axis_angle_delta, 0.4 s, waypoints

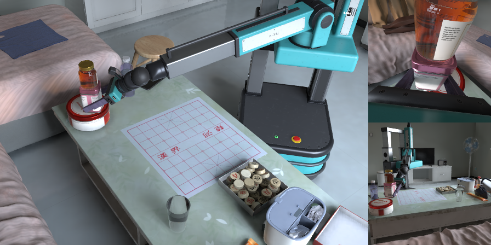R 489 -883 143, 8 -82 -56, -99 -10 0, 74. Camera 1729 -315 1192, -75 -10 -66, -16 99 3

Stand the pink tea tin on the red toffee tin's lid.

position: -5.5 -4.0 -1.3; rotation: -0.10 0.06 -0.99 3.9; gripper: 6.4
